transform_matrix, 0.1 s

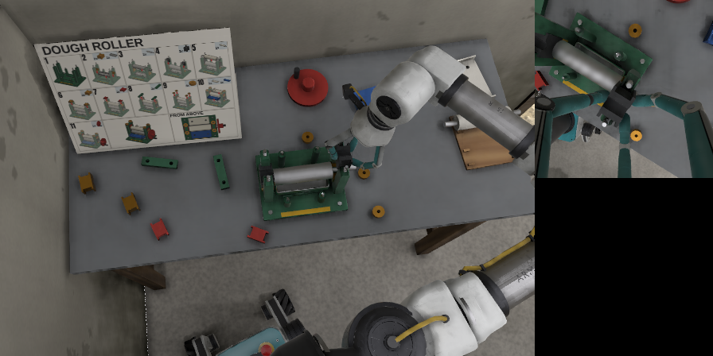R 374 -404 165, 8 13 -99, -32 -94 -15, 28, tips 0 -27 201, 13 10 200, -14 10 200. Base. Camera 108 -70 1179, 28 -14 -95, -46 -89 0
matrix: 0.944 -0.319 0.085 0.374 -0.327 -0.936 0.126 -0.404 0.039 -0.147 -0.988 0.165; gripper: 0.028; thumb: 0.000 -0.027 0.201; index: 0.013 0.010 0.200; middle: -0.014 0.010 0.200
base: 0.000 0.000 0.000

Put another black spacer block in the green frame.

matrix: 0.944 -0.319 0.080 0.374 -0.327 -0.937 0.120 -0.405 0.037 -0.139 -0.990 0.152; gripper: 0.013; thumb: 0.000 -0.007 0.195; index: 0.007 -0.004 0.196; middle: -0.008 -0.005 0.195
